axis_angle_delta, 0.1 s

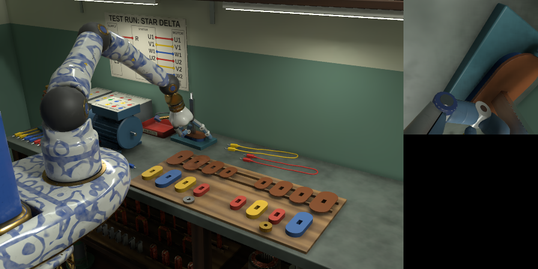R 655 100 23, 32 -4 -94, 94 -5 33, 115, tips 0 27 99, 74 42 145, -73 42 146. Base. Camera -528 -857 693, 73 55 -39, 59 -81 -3

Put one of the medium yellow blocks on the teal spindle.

position: 0.0 0.0 0.3; gripper: 11.5; thumb: 0.0 0.0 0.0; index: 0.0 0.0 0.0; middle: 0.0 0.0 0.0
base: 0.0 0.0 0.0
